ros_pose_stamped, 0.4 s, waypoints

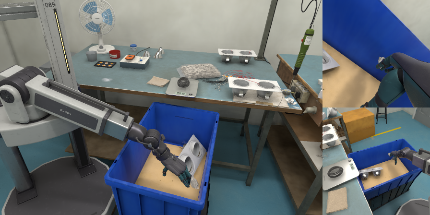R 479 458 574, 0 0 -100, 78 62 0, 93, tips 15 -10 122, 21 97 121, 5 104 123, -13 105 120, -28 102 98. Camera 1017 22 1387, -71 46 -54, 54 84 1
pose: {position: {x: 0.4786, y: 0.4578, z: 0.5739}, orientation: {x: 0.436, y: 0.900, z: -0.001, w: 0.001}}
gripper: {position: 0.0931}
thumb: {thumb_x: 0.0147, thumb_y: -0.0099, thumb_z: 0.1222}
index: {index_x: 0.0210, index_y: 0.0972, index_z: 0.1209}
middle: {middle_x: 0.0045, middle_y: 0.1043, middle_z: 0.1231}
ring: {ring_x: -0.0128, ring_y: 0.1054, ring_z: 0.1197}
little: {little_x: -0.0282, little_y: 0.1016, little_z: 0.0984}

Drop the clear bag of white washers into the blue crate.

pose: {position: {x: 0.4775, y: 0.4578, z: 0.6765}, orientation: {x: 0.432, y: 0.902, z: 0.001, w: 0.002}}
index: {index_x: 0.0191, index_y: 0.0958, index_z: 0.1212}
middle: {middle_x: 0.0055, middle_y: 0.1054, middle_z: 0.1227}
ring: {ring_x: -0.0128, ring_y: 0.1055, ring_z: 0.1198}
little: {little_x: -0.0281, little_y: 0.1009, little_z: 0.0986}
